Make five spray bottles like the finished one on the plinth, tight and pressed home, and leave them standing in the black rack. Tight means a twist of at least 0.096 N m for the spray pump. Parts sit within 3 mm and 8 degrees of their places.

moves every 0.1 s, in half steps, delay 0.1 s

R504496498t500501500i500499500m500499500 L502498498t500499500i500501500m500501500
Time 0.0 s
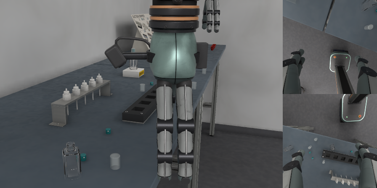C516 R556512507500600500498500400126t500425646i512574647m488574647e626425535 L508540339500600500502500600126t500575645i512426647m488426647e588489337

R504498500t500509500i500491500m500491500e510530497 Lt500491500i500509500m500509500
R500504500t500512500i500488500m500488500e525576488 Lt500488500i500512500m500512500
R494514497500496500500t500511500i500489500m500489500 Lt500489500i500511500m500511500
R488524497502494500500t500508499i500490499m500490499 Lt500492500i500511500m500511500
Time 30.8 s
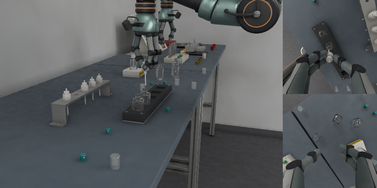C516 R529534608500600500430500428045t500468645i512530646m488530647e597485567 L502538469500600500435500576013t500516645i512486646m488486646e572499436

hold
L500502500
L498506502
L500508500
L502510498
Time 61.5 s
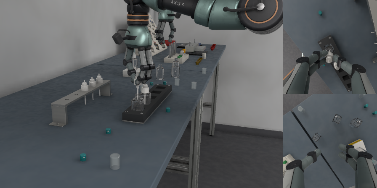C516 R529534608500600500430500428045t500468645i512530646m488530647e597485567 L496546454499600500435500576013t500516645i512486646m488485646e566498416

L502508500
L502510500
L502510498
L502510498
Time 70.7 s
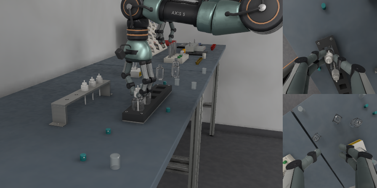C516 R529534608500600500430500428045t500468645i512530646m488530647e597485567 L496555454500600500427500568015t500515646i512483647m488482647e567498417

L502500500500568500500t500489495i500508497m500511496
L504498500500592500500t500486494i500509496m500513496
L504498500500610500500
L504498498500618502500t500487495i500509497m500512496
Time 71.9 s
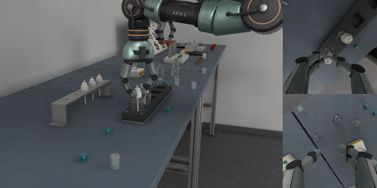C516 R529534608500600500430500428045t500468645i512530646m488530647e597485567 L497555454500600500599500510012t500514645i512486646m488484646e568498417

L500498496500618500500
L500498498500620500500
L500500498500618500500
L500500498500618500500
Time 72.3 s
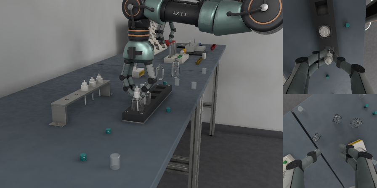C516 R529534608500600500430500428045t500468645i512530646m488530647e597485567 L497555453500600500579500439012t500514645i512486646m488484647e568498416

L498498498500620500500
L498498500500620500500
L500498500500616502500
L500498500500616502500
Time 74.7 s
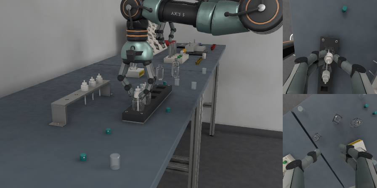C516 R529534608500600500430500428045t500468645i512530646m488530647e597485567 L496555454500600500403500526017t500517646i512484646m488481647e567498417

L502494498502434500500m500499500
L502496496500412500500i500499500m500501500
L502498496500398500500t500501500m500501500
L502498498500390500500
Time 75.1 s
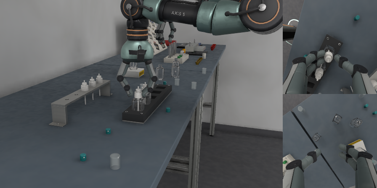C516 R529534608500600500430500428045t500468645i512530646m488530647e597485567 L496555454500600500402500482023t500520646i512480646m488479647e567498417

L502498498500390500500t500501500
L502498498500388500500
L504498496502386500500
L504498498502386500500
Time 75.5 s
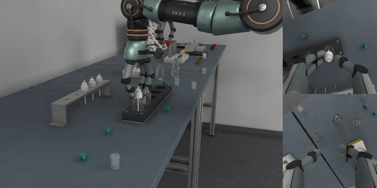C516 R529534608500600500430500428045t500468645i512530646m488530647e597485567 L496555453500600500445500416024t500521646i512480646m488480647e567498417

L504498498500386500500
L504498500500388500500
L504498500500388500500
L504500500502390500500
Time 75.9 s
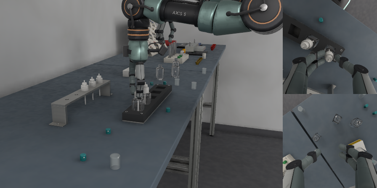C516 R529534608500600500430500428045t500468645i512530646m488530647e597485567 L497555453499600500525500403024t500521646i512480646m488480647e568498416

L502500500502388500500
L502498498500386500500
L502498500500386500500
L502498502500388500500
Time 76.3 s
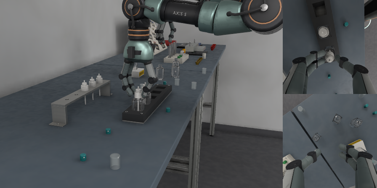C516 R529534608500600500430500428045t500468645i512530646m488530647e597485567 L497555453500600500593500462024t500521646i512480646m488480647e568498417

L502498500502390500500
L502498500502388500500
L502498500500386500500
L500498500500388500500
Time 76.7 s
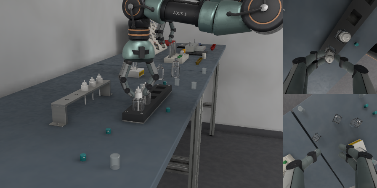C516 R529534608500600500430500428045t500468645i512530646m488530647e597485567 L497555454500600500595500532024t500521646i512480646m488480647e568498417

L500498500500388500500
L500498500500386500500
L500498500500390500500
L500498500502402500500
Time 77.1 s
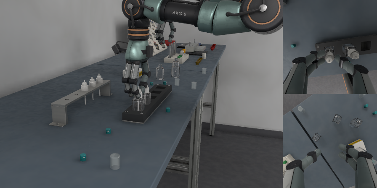C516 R529534608500600500430500428045t500468645i512530646m488530647e597485567 L497555454500600500541500591024t500521646i512480646m488480647e568499417

L500498500502420500500
L500500498500454500500
L500500498500482500500
hold
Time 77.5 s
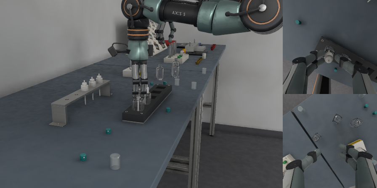C516 R529534608500600500430500428045t500468645i512530646m488530647e597485567 L496555454500600500484500599024t500521646i512480646m488480647e567498417

hold
L502500500500502500500t500495500i500503501m500504500
L502502498500504500500t500494500i500504501m500505500
L502502498500504500500i500504500m500505500
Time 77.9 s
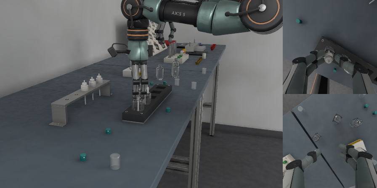C516 R529534608500600500430500428045t500468645i512530646m488530647e597485567 L496555454500600500484500599023t500520646i512480646m488480647e567498417

L502500498500506500500t500494500i500506500m500502500
L502498500500508500500t500499500i500506500m500500499
L502498498500514500500
L502500498500538502500t500492497i500505498m500507498
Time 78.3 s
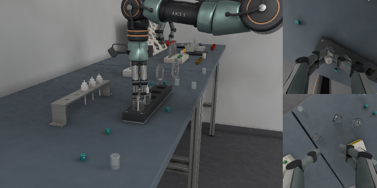C516 R529534608500600500430500428045t500468645i512530646m488530647e597485567 L497555454500600500488500599015t500516646i512485647m488482647e567498417

L502500498500568502500t500485494i500508496m500511497
L504500498500592500500t500486494
L504498498500606500500t500485494i500509496m500511497
L504498498500614500500t500485494m500512496
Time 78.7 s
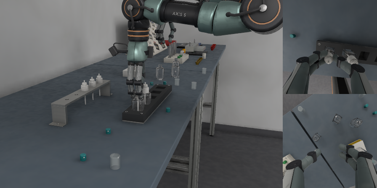C516 R529534608500600500430500428045t500468645i512530646m488530647e597485567 L497556454500600500533500594013t500515646i512486647m488483646e568499417

L502498496500620500500t500485493i500510495
L502500496500618500500t500483492i500512495m500515495
L502500496500616502500t500482491i500513494m500516494
L502498496500618502500
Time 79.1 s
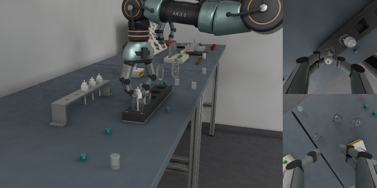C516 R529534608500600500430500428045t500468645i512530646m488530647e597485567 L497556454500600500593500538012t500514645i512487646m488483647e568499417

L500498496500618500500
L500500498500618500500
L500500498500618500500
L500498498500620500500
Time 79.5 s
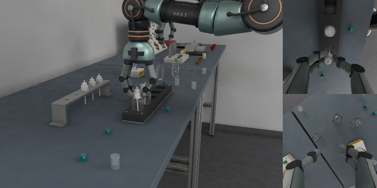C516 R529534608500600500430500428045t500468645i512530646m488530647e597485567 L497556453500600500589500455012t500514645i512487646m488483647e568498416

L498498498500616500500
L498500498500618502500
L500500498500616502500
L500498500500616500500
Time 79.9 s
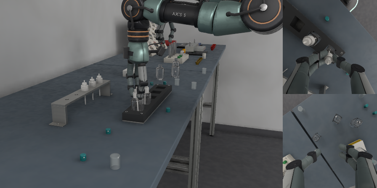C516 R529534608500600500430500428045t500468645i512530646m488530647e597485567 L497556453500600500523500403012t500514645i512487646m488483647e568498416

L500498500500614500500
L498500500500598500500
L500500500500578500500
L500498500500570502500
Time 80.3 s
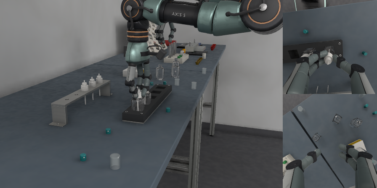C516 R529534608500600500430500428045t500468645i512530646m488530647e597485567 L496556453500600501446500416012t500514645i512487646m488483647e567498416

L500498500500566502500
L500498500500566500500
L502498500498566500500
L502500500498564500500
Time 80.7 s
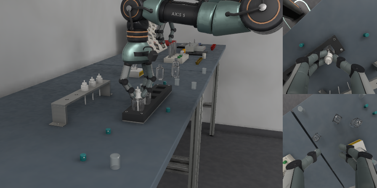C516 R529534608500600500430500428045t500468645i512530646m488530647e597485567 L496556453500600501413500452012t500514645i512486646m488483647e567498416

L502498498502482500500
L500498498502454500500
hold
hold
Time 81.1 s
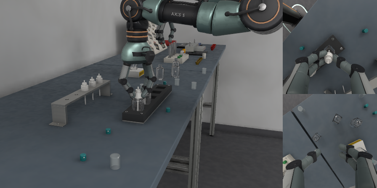C516 R529534608500600500430500428045t500468645i512530646m488530647e597485567 L496556453500600501411500455012t500514645i512485646m488484646e567498416

L502498498
Lt500489496i500509497m500509497
L502498498500498500500t500498500i500502500m500502500
Lt500501500i500499500m500499500
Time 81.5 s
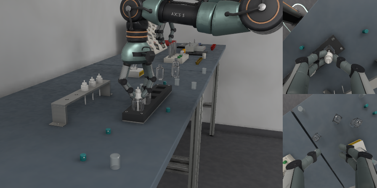C516 R529534608500600500430500428045t500468645i512530646m488530647e597485567 L496556453500600501411500455012t500514645i512485646m488484646e567498416

L502498500500498500500t500502500i500497500m500498500
Lt500503499i500496499m500497499
Lt500507499i500494499m500494499
Lt500507500i500494500m500494500
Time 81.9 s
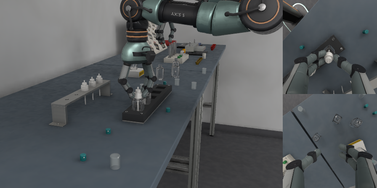C516 R529534608500600500430500428045t500468645i512530646m488530647e597485567 L496556454500600501412500453018t500517646i512482646m488482647e567498416

Lt500505500i500497500m500497500
hold
L502494498t500499500i500499500
L502486498t500493498i500504499m500504499
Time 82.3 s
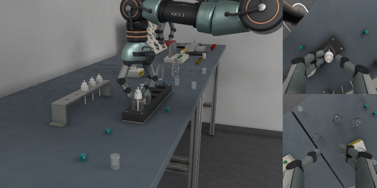C516 R529534608500600500430500428045t500468645i512530646m488530647e597485567 L496556454500600501412500453029t500523645i512478646m488477646e567498416

L500474496t500497500i500504500m500504500
L498456496t500495498i500504499m500504499
L490452481t500501501i500499501m500500501
L468472451t500498500i500501500m500501500
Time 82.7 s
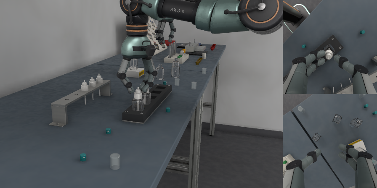C516 R529534608500600500430500428045t500468645i512530646m488530647e597485567 L496551453500600501412500453021t500519645i512481646m488481646e566498415

L449504421t500492498i500506499m500506499
L438532404t500500501i500500501m500501500
L440550408500500500500t500503501i500499501
L447560419
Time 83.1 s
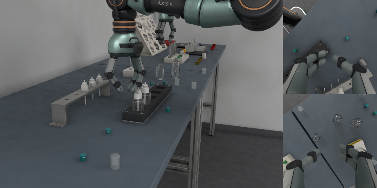C516 R529534608500600500430500428045t500468645i512530646m488530647e597485567 L486550439500600501412501453014t500514644i512483646m488484646e557493401

L460560436i500499500
L477548462
L493528485498500502500
L500512496
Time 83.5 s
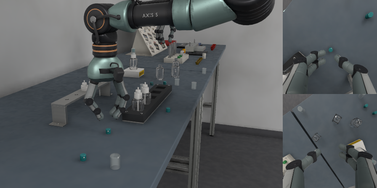C516 R529534608500600500430500428045t500468645i512530646m488530647e597485567 L477563425501600501412501453021t500520645i512481647m488482646e550490397

hold
L502498500
hold
L504504500
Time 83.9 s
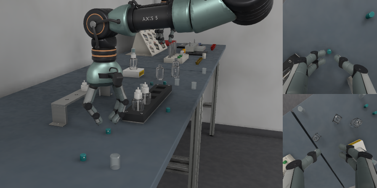C516 R529534608500600500430500428045t500468645i512530646m488530647e597485567 L477564425500600500412500453021t500520645i512481646m488482646e550490398

L504514502
L504522502502498500500
L504526500
L502520500500500502500
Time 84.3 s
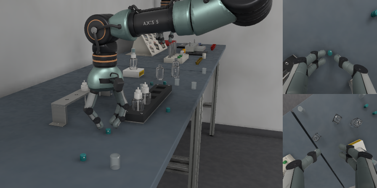C516 R529534608500600500430500428045t500468645i512530646m488530647e597485567 L477568425500600500412501453021t500520645i512481646m488482646e550491399

L502510500
hold
hold
hold
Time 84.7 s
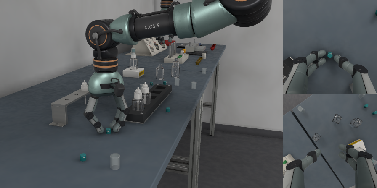C516 R529534608500600500430500428045t500468645i512530646m488530647e597485567 L477571425500600500412500453021t500520645i512481646m488482646e550491400

Lt500496500i500505500m500504500
hold
Lt500496500
Lt500496500i500505500m500504500
Lt500496500i500505500m500504500
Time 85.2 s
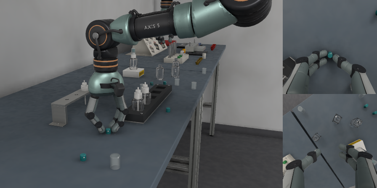C516 R529534608500600500430500428045t500468645i512530646m488530647e597485567 L477571425500600500412500453012t500515645i512486647m488486646e550491400

Lt500496500i500505500m500504500
Lt500501500i500501500m500504500
Lt500501500m500504501
Lm500504501
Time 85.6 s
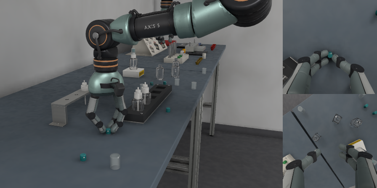C516 R529534608500600500430500428045t500468645i512530646m488530647e597485567 L477571425500600500412500453008t500514646i512488647m488490646e550491400

Lm500505500
Lt500498499i500502499m500501499
Lt500494498i500505498m500503498
Lt500491496i500508497m500504497
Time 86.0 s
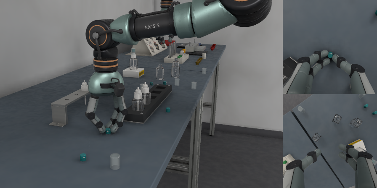C516 R529534608500600500430500428045t500468645i512530646m488530647e597485567 L477571425500600500412500453006t500514645i512488647m488494646e550491400

Lt500491496i500508497m500505497
L502494500t500493497i500509497m500504498
L502488500
L501476506
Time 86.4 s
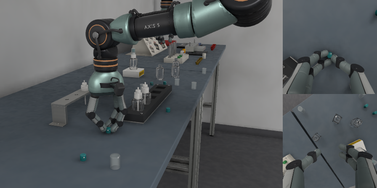C516 R529534608500600500430500428045t500468645i512530646m488530647e597485567 L477570425500600500412500453001t500511644i512488647m488498644e551491400

L504460524i500510496
L508450549
L515444576500502500500
L522442592
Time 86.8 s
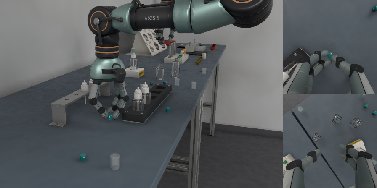C516 R529534608500600500430500428045t500468645i512530646m488530647e597485567 L478562432499600500412500453000t500511644i512488647m488499643e551492401

L533442601
L545446598500502498500
L558448594
L565454586500502500500
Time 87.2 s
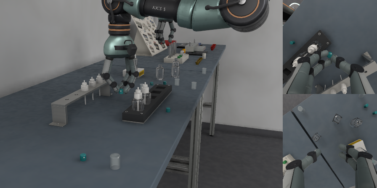C516 R529534608500600500430500428045t500468645i512530646m488530647e597485567 L486550454500600500411500454000t500511644i512488647m488499643e556496415

L570466575
L565476560
L549490541
L526502518
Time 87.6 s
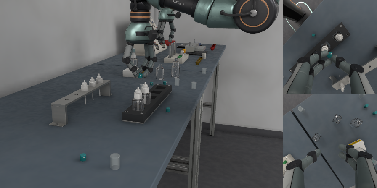C516 R529534608500600500430500428045t500468645i512530646m488530647e597485567 L499543469499600500411500455000t500511644i512488647m488499643e569499432

L510504505
hold
hold
Lt500495498i500511495
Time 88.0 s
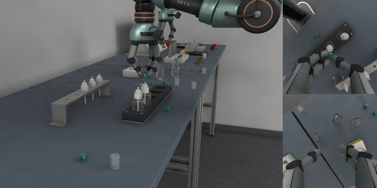C516 R529534608500600500430500428045t500468645i512530646m488530647e597485567 L501544470500600500411500455000t500511644i512488647m488499643e572499436

L502500498500502496500
L502504496499502490500
L502508496499500488500
L500508496499500492500
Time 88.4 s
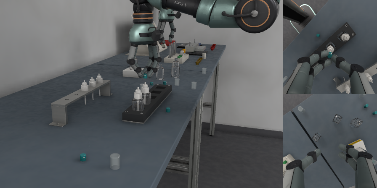C516 R529534608500600500430500428045t500468645i512530646m488530647e597485567 L501545470504600500410504456000t500511644i512489646m488499643e570499436

L500510496
L502510498
L504510498
L502510500
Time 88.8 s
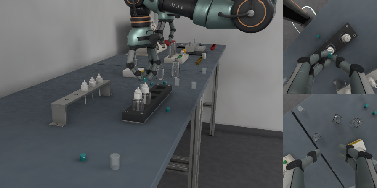C516 R529534608500600500430500428045t500468645i512530646m488530647e597485567 L501547470507600499411506456000t500511644i512489646m488499643e568499435

L500508500
hold
hold
hold
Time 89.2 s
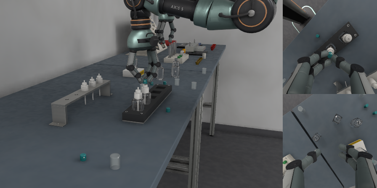C516 R529534608500600500430500428045t500468645i512530646m488530647e597485567 L501549470507600499411506456000t500511644i512489646m488499643e568499435

L502504498t500493498i500511496m500501500
L502508498t500492497i500512495m500502499
L502508498
Lt500492497i500513495m500502499
